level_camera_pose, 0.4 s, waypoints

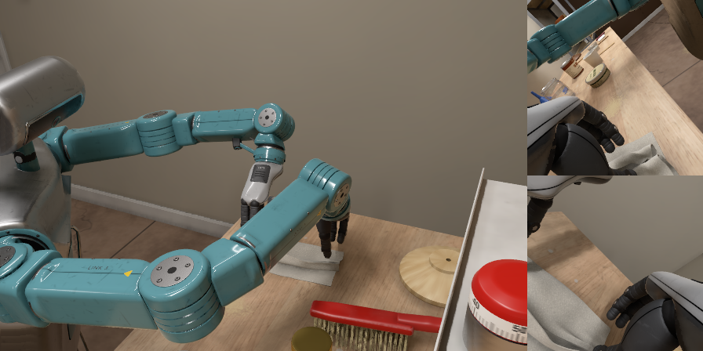R 102 592 795, 0 100 2, 40 -2 92, 34, tips 15 23 124, 21 73 125, 4 73 125. L -45 590 853, -3 100 -7, 26 8 96, 33, tips 15 -24 124, 21 -71 125, 4 -72 125. Camera 642, -2 48 88, 100 5 0
R526648449500600502540498592034t500500500i500500500m500500500 L489648463497600493526508596033t500500500i500500500m500500500

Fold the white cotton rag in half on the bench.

R525648448500600507552494585023t500505500i500493500m500493500 L493647464495599487509513599020t500495500i500508500m500507500
